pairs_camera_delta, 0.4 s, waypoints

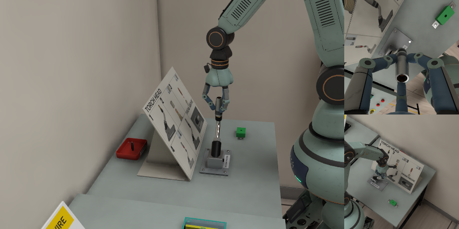R 166 -28 1221, 4 89 45, 99 2 -13, 22, tips 0 -18 146, 17 10 146, -17 10 146. Base. Camera 722, -4 -90 -44

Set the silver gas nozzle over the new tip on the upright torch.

position x=+0 y=+1 z=+0 rotation rx=-2.1 ry=-49.0 rz=-24.4 grip=+5 thumb thumb_x=+0 thumb_y=-3 thumb_z=+0 index index_x=+2 index_y=+1 index_z=+0 middle middle_x=-2 middle_y=+2 middle_z=+0 | base forward=+0 left=+0 turn_left=+0.0
